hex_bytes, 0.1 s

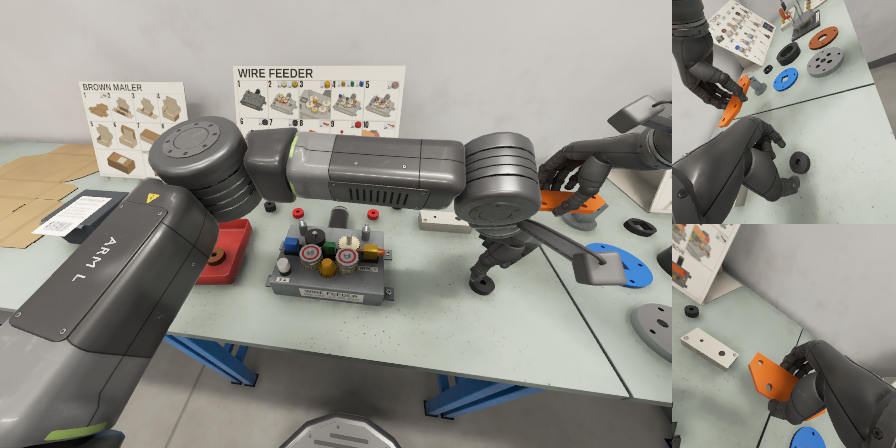R 380 276 326, -9 100 1, 9 0 100, 47, tips 15 16 124, 21 78 125, 4 78 125, -13 77 122, -27 74 109. L 252 335 215, -1 100 -1, -92 -1 -39, 31, tips 15 -15 124, 15 -78 125, 6 -44 74, -10 -40 66, -21 -39 60. Base. Head 8 35. Camera 394, -2 71 70, 100 3 0

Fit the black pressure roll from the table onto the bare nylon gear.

800800800800800800AB58008008008008008008008008008008008008008008008097EF81B8067F9815AD7800800800800800800800800800800800800800800800800800800800800
